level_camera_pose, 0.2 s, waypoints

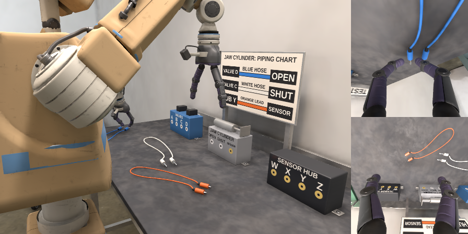R 90 136 740, 0 100 0, -48 0 88, 126, tips 0 -74 146, 0 74 147. L -263 389 1343, 11 90 42, -97 0 26, 23, tips 0 20 146, 0 -19 147. Base. Camera 426, 0 25 97, 100 -1 0
R522534435500600500452500588126t500500500i500500500 L434597586511590542403500526023t500500500i500500500 B500500500

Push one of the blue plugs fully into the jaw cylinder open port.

L434598586511590542403500526024
